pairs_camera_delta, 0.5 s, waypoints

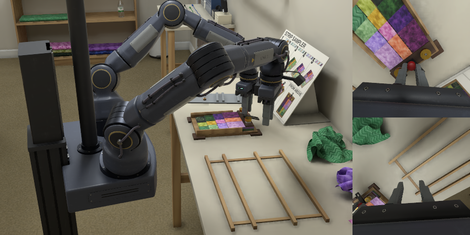R 288 3 1402, 2 90 43, -41 40 -82, 37. L 268 -30 1698, 1 90 43, 59 -36 72, 19. Base. Camera 1629, -1 -90 -43

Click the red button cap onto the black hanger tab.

R: position x=+0 y=+0 z=+0 | L: position x=+0 y=+8 z=+4 rotation rx=-0.1 ry=+0.0 rz=+0.0 grip=-8 | base forward=+0 left=+0 turn_left=+0.0
